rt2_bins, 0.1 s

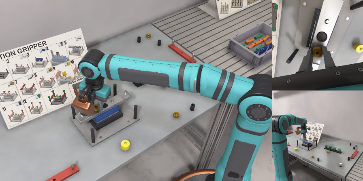R 542 304 106, 1 0 -100, -87 -50 -1, 27. Base. Camera -172 697 1031, 54 -45 -72, -60 -80 4

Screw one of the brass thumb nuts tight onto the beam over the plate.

0 128 128 128 128 128 86 221 128 128 128
